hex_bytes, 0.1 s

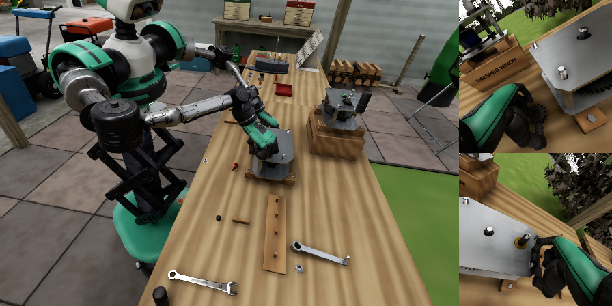R 132 486 598, 0 100 0, 88 0 -47, 0, tips 10 38 106, 27 57 108, 6 44 70, -10 42 63, -22 40 57. L 197 589 838, -4 98 -20, -98 0 19, 30, tips 16 -15 108, 16 -79 108, 6 -43 75, -10 -40 66, -21 -39 60. Base. Camera 1447, 3 62 78, 100 -5 0

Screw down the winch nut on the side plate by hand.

800800800800800800FFF8117F77FF7E98097F8800800800800800800800800800800800800800800800AE4800800800800800800800800800800800800800800800800800800
